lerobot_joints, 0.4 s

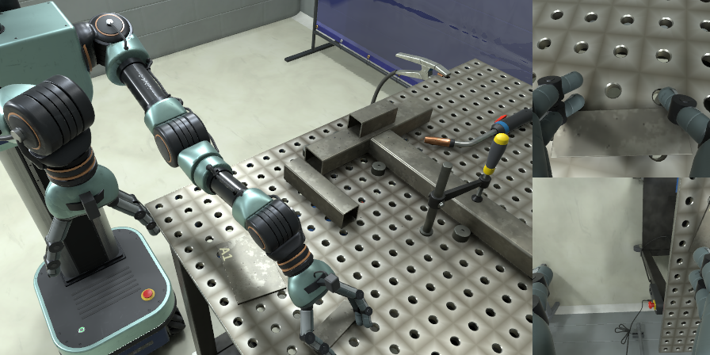R joints 109 -24 2 8 -109 -65, 622 18 234, 0 0 -100, 0 100 0, 126, tips 0 -75 146, 12 74 147, -12 74 147. L joints 65 3 33 -8 -51 95, 863 313 18, 73 17 -67, 13 -99 -10, 70, tips 0 44 145, 12 -43 147, -12 -43 146. Torso joints 600. Camera 1102 -11 763, -60 40 -69, 56 83 -1
{"right_j1.pos": 109.2, "right_j2.pos": -23.7, "right_j3.pos": 1.9, "right_j4.pos": 8.0, "right_j5.pos": -109.3, "right_j6.pos": -64.8, "right_grip.pos": 100, "right_thumb_x.pos": 0.0, "right_thumb_y.pos": -74.9, "right_thumb_z.pos": 145.6, "right_index_x.pos": 11.5, "right_index_y.pos": 73.6, "right_index_z.pos": 146.7, "right_middle_x.pos": -11.5, "right_middle_y.pos": 73.6, "right_middle_z.pos": 146.7, "left_j1.pos": 65.2, "left_j2.pos": 3.4, "left_j3.pos": 33.0, "left_j4.pos": -8.2, "left_j5.pos": -50.7, "left_j6.pos": 94.9, "left_grip.pos": 55, "left_thumb_x.pos": 0.0, "left_thumb_y.pos": 43.9, "left_thumb_z.pos": 144.9, "left_index_x.pos": 11.5, "left_index_y.pos": -42.9, "left_index_z.pos": 146.8, "left_middle_x.pos": -11.5, "left_middle_y.pos": -43.3, "left_middle_z.pos": 146.4, "t1.pos": 600.4}

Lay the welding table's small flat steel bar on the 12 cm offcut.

{"right_j1.pos": 108.8, "right_j2.pos": -23.7, "right_j3.pos": 2.5, "right_j4.pos": 7.8, "right_j5.pos": -109.6, "right_j6.pos": -64.8, "right_grip.pos": 100, "right_thumb_x.pos": 0.0, "right_thumb_y.pos": -74.9, "right_thumb_z.pos": 145.6, "right_index_x.pos": 11.5, "right_index_y.pos": 73.6, "right_index_z.pos": 146.8, "right_middle_x.pos": -11.5, "right_middle_y.pos": 73.6, "right_middle_z.pos": 146.8, "left_j1.pos": 63.2, "left_j2.pos": 6.8, "left_j3.pos": 38.8, "left_j4.pos": 7.2, "left_j5.pos": -57.9, "left_j6.pos": 76.2, "left_grip.pos": 56, "left_thumb_x.pos": 0.0, "left_thumb_y.pos": 44.4, "left_thumb_z.pos": 146.0, "left_index_x.pos": 11.5, "left_index_y.pos": -43.1, "left_index_z.pos": 147.0, "left_middle_x.pos": -11.5, "left_middle_y.pos": -43.5, "left_middle_z.pos": 146.3, "t1.pos": 600.3}
